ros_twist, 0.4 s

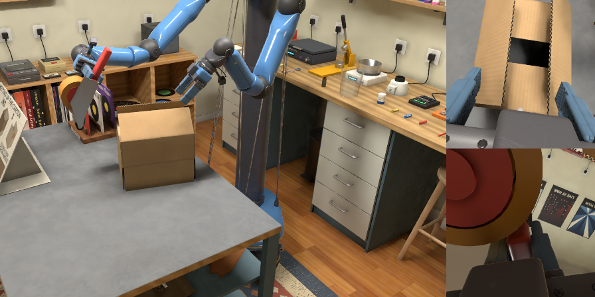R 798 -193 390, 56 82 -8, -73 45 -52, 26. L 610 37 316, 48 -47 -74, -72 -70 -3, 94. Base. Camera 1881 896 931, -77 -42 -48, -49 87 3

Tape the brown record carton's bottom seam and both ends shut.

right_twist: {linear: {x: 0.071, y: 0.045, z: 0.026}, angular: {x: 0.72, y: 0.63, z: -0.32}}
right_gripper: {position: 0.000}
left_twist: {linear: {x: -0.013, y: -0.030, z: -0.006}, angular: {x: 0.01, y: 0.09, z: 0.12}}
left_gripper: {position: 0.094}
cmd_vel: {linear: {x: 0.000, y: 0.000}, angular: {z: 0.000}}
